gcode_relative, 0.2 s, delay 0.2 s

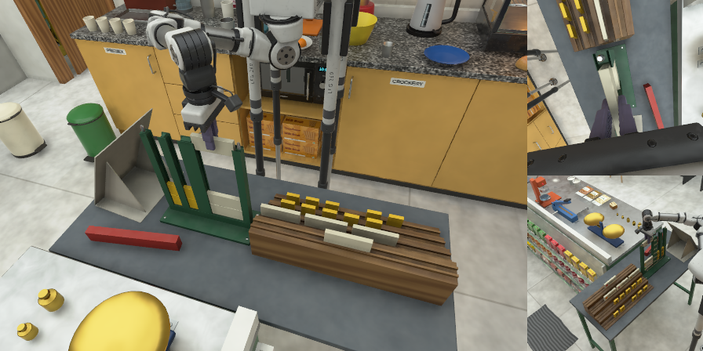R 709 -31 322, -1 0 -100, 100 0 -1, 11. Base. Camera 1222 302 803, -65 -27 -71, -32 95 -6

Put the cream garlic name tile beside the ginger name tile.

G91 G1 X-0.1 Y-0.1 Z-5.3 A0.0 B0.0 C0.0 S0.0
